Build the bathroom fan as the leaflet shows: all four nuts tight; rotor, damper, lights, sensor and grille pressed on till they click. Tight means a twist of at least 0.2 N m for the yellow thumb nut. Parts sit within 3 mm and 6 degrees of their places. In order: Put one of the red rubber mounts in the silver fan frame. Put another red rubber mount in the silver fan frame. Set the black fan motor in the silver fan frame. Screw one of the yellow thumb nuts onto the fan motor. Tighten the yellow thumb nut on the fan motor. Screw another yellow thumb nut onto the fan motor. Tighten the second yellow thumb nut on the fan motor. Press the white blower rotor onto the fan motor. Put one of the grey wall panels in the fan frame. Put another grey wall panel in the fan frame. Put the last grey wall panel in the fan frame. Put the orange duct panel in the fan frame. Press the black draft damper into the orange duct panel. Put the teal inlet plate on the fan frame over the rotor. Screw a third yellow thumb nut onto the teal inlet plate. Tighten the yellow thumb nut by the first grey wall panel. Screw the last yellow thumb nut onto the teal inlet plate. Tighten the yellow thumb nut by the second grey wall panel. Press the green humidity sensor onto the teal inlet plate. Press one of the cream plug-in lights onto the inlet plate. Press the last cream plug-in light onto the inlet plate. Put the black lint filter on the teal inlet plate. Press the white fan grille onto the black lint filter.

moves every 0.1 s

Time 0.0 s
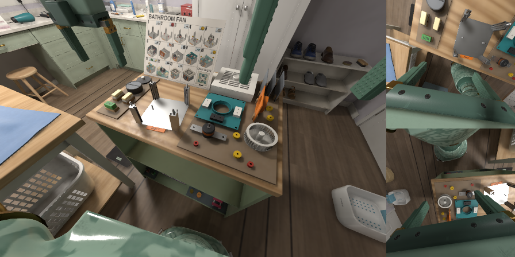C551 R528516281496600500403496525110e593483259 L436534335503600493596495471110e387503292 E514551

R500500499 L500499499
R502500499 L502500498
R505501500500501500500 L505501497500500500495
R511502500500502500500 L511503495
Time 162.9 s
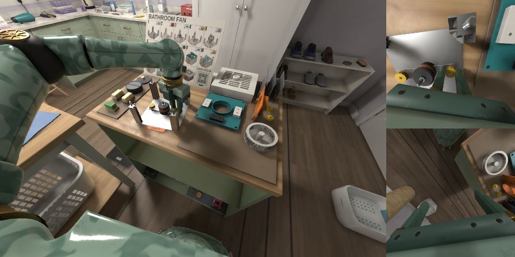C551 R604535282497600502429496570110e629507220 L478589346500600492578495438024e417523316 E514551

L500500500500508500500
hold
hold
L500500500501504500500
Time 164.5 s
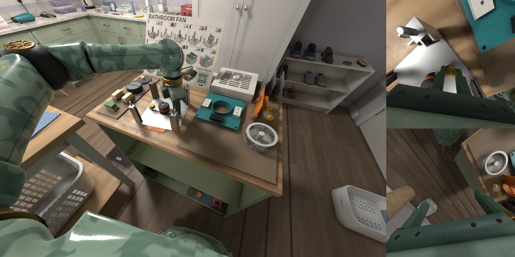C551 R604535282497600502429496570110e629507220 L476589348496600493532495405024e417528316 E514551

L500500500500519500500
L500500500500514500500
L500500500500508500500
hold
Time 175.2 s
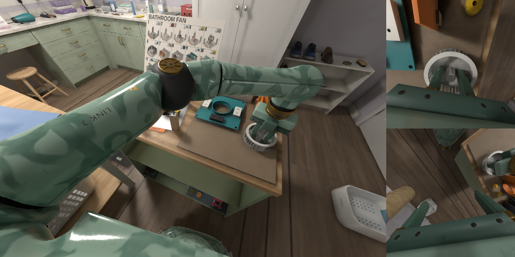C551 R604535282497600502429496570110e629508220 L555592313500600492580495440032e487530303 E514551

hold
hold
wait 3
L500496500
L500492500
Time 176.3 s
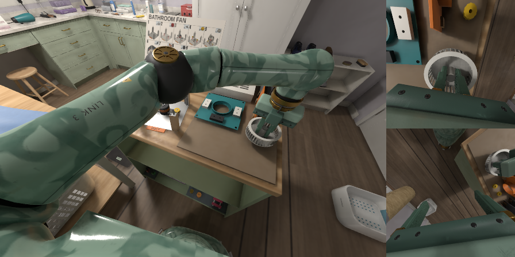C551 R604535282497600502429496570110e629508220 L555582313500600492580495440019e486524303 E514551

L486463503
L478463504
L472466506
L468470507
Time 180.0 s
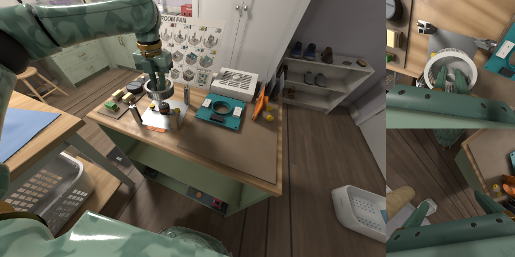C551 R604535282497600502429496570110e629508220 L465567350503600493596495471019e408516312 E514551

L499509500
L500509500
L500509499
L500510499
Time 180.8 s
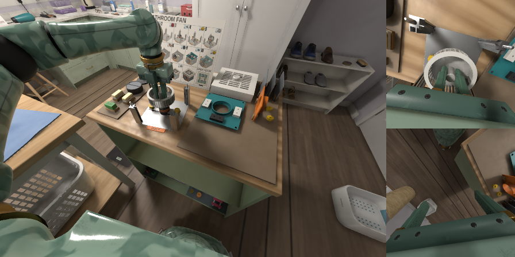C551 R604535282497600502429496570110e629508220 L465576350503600493596495471019e407521312 E514551

L500507500
hold
hold
hold
hold
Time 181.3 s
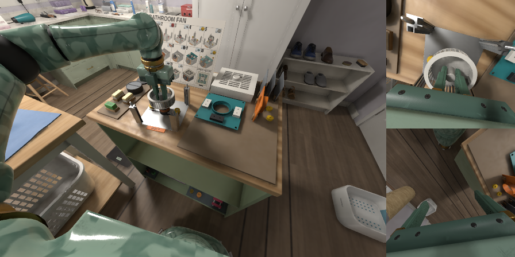C551 R604535282497600502429496570110e629508220 L465577350503600493596495471019e407522313 E514551

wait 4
L500501500
L500500500
L500499499
L500498499
L501498499
hold
L500500499500503500500
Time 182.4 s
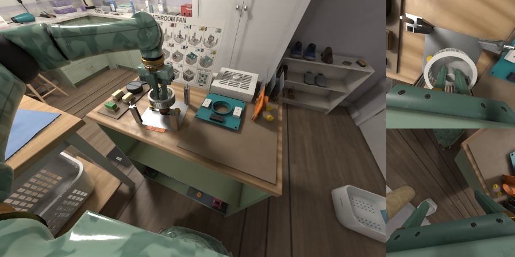C551 R604535282497600502429496570110e629508220 L466576350503600493596495471019e407521312 E514551

L500501499500506500500
L500501499500507500500
L501501500500507500500
L500501500500507500500
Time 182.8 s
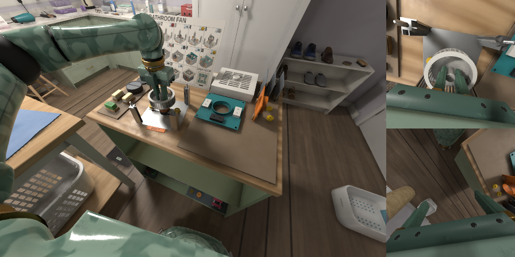C551 R604535282497600502429496570110e629508220 L465577350502600492592495462019e407522313 E514551

L500502500501507500500
L500503500501507500500
L500504500500506500500
L500504500500504500500
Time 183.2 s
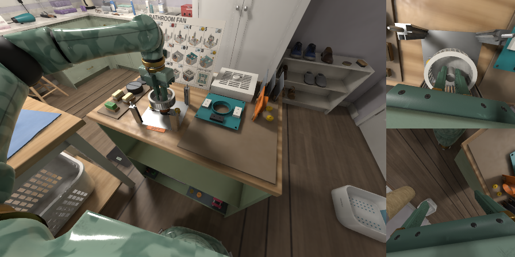C551 R604535282497600502429496570110e629508220 L465578350501600493589496454019e407524313 E514551

hold
hold
L501500500
L501502500
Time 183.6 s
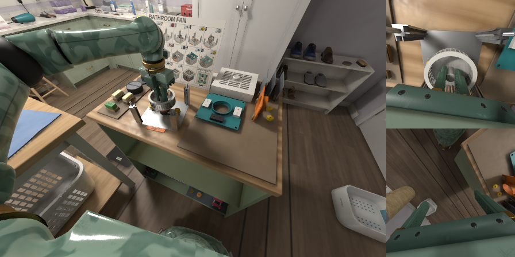C551 R604535282497600502429496570110e629508220 L465578350501600493587496452019e407524313 E514551

L501504500
L501505500
L501504500
L501504500
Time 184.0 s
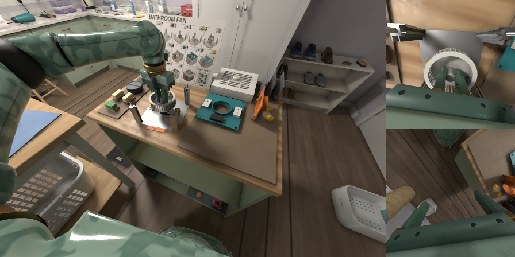C551 R604535282497600502429496570110e629508220 L465580350501600493588496452019e407525313 E514551

hold
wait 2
L501501500
L500502500
L501503500
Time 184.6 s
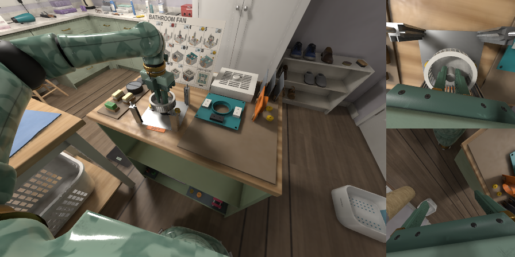C551 R604535282497600502429496570110e629508220 L465581350501600493588496452019e407525313 E514551

L501504499
L501505499
L501506499
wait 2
L501505500
L501503500
L501501500
L501499500
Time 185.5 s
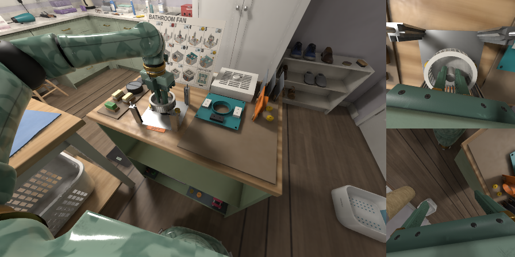C551 R604535282497600502429496570110e629508220 L465581350501600492588496452019e407525313 E514551

L501497500
L501496500
hold
L501495500
hold
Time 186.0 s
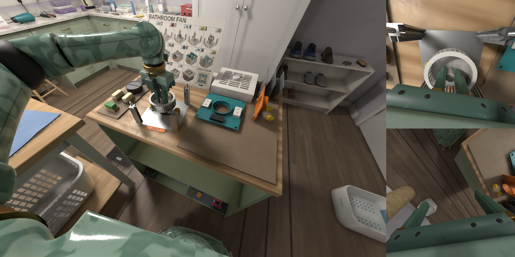C551 R604535282497600502429496570110e629508220 L465580350501600493588496452019e407525313 E514551

L501496500500500500500
hold
hold
L500497500
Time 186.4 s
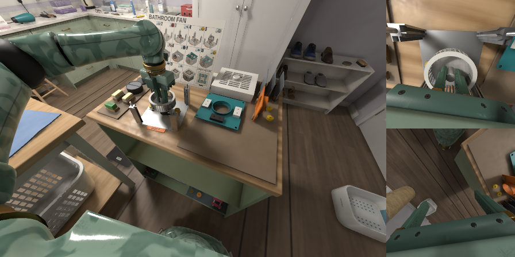C551 R604535282497600502429496570110e629508220 L465580350501600492588496452019e407525313 E514551

L500495500
L500492499
L500490499
L500491500
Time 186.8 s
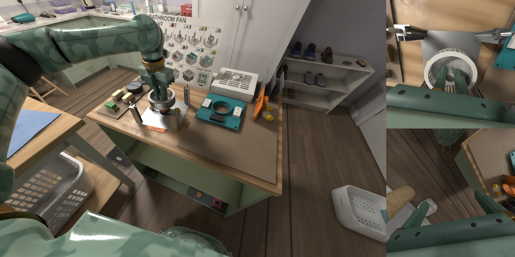C551 R604535282497600502429496570110e629508220 L465577350501600493588496452019e407523313 E514551

L500493500
L500497500500496500500
L500501500500493500500
L500503500500491500500
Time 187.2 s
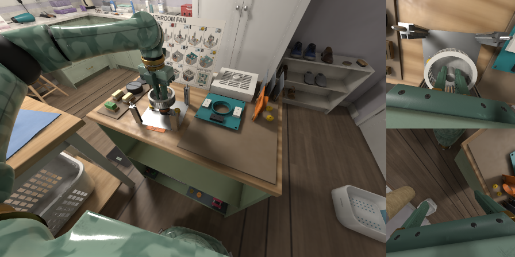C551 R604535282497600502429496570110e629508220 L465576350502600492590495458019e407522313 E514551

L499503500500490500500
L500503499500490500500
L500503499500491500500
L500503500
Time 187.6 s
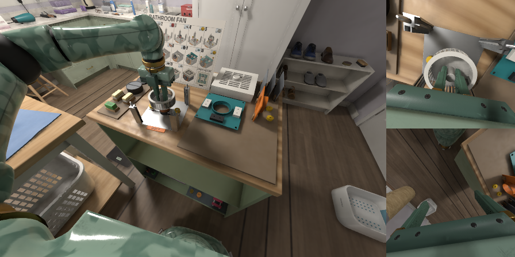C551 R604535282497600502429496570110e629508220 L466578350502600493595496470019e407522313 E514551

hold
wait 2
L500501500
L500503500
L500505500
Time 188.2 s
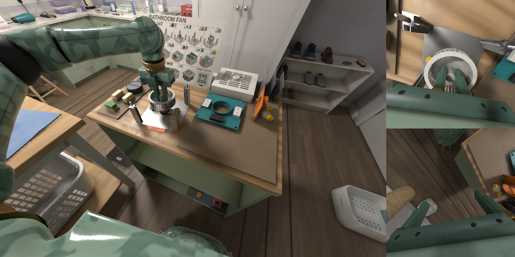C551 R604535282497600502429496570110e629508220 L466579350502600492595496471019e407523313 E514551

L500506500
L500506500
L500505500
L500506500
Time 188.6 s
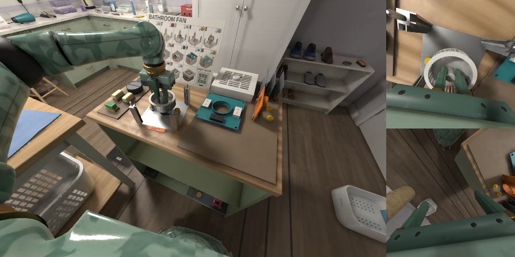C551 R604535282497600502429496570110e629508220 L466581350502600493595495471019e407524313 E514551

L500507499
L500509500500499500500
L501511500
hold
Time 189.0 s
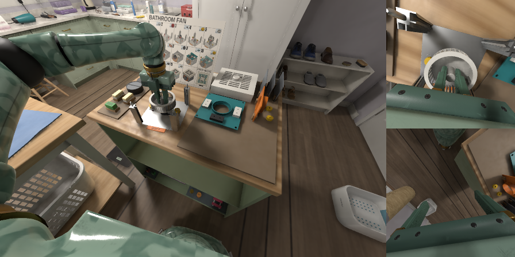C550 R604535282497600502429496570110e629508221 L466581350502600493596496471019e407524314 E514551

hold
hold
L500509500
L500507500
L500504500500500500500
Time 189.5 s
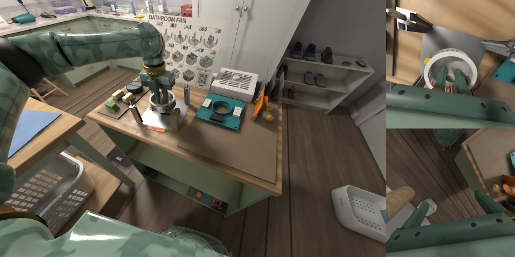C551 R604535282497600502429496570110e629508220 L465581350503600493596496471019e407524313 E514551

L501501500
L501498500
L501496500
hold
hold
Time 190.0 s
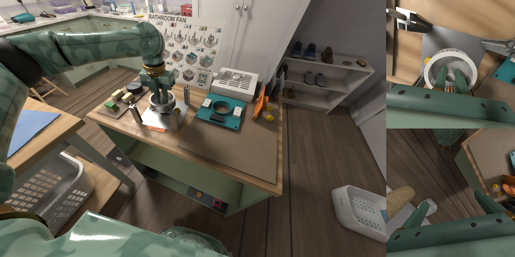C551 R604535282497600502429496570110e629507220 L465581349502600493596496471019e407524313 E514551

L502497500
L502498500500500500515
hold
hold
hold
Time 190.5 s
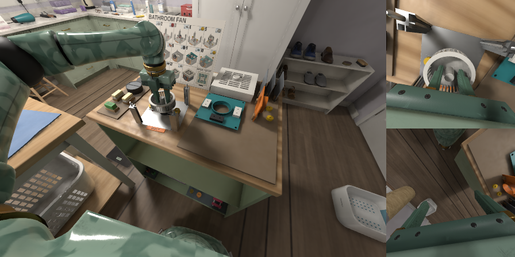C551 R604535282497600502429496570110e629507220 L466581350503600493596496471034e407524313 E514551

hold
hold
hold
R500500499500507500497 L499497500
R500500499500514500490 L499493500
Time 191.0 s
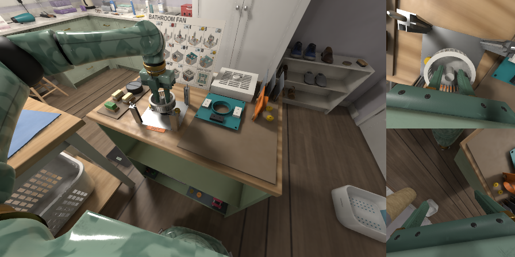C551 R604535282497600502433496574110e629508220 L466580350502600493596496471034e407524313 E514551

R500500500500522500500 L499486500
R500500500500528500483 L500480499
R500500499500530500500 L500472499
R500500499500530500479 L499465499
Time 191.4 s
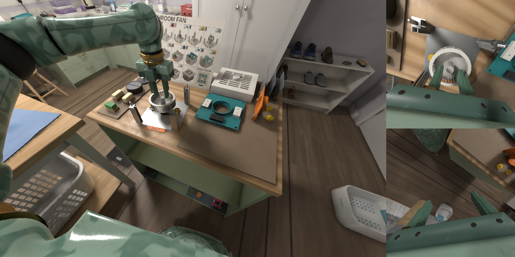C551 R604536282498600503468496595087e629509221 L466570350503600493596495471034e407519312 E514551

R500500499500531500500 L499460499
R500500500501531500493 L498458498500500500503
R500500500501531500500 L490462493
R500500499500530500493 L480468487500500500504
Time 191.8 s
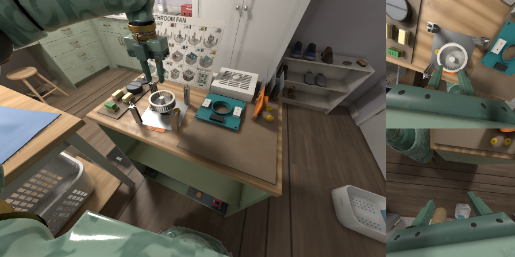C551 R604536282500600505507495600080e630510221 L464556348503600493596495471037e407510310 E514551

R499500499500530500500 L470480482
R499499499500531500493 L465490479499500500504
R500499499500531500500 L463495477
R500499499500531500493 L464496477499500500504
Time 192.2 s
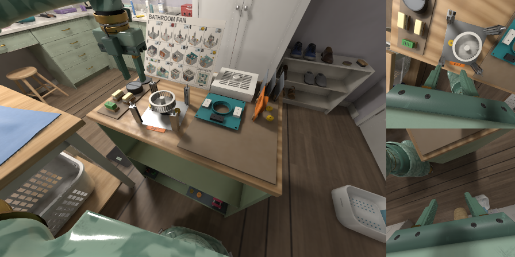C551 R603536282501600504550496586066e630511222 L451550340503600493596495471045e394509302 E514551

R500500499500531500500 L463496477
R499500500500531500494 L462494477500500501504
R499499500500531500500 L462494477
R500499500500530500493e500499499 L463495477499500500504
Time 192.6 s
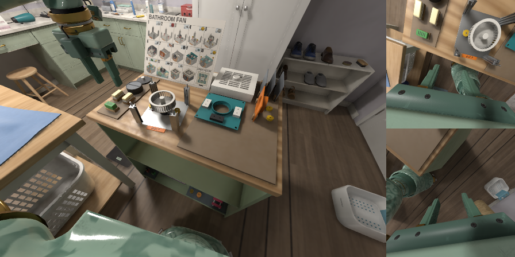C551 R603536282503600503586496550046e630512223 L433547330503600494596495471057e381511291 E514551

R500500499500530500500 L464496478
R500500499500531500493 L467496480
R500500499500531500500 L472497483
R500500500500531500493e500500499 L478497487499500501503
